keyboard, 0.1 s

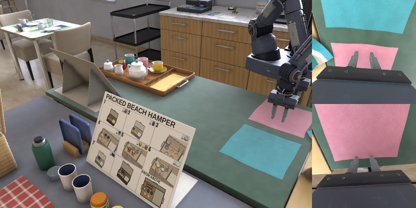R 672 661 1122, 1 100 0, -77 1 64, 34. L 538 661 963, 0 100 0, -76 0 65, 34. Base. Camera 711, -2 51 86, 100 3 0

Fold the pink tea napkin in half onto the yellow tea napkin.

R> f1 L> f1
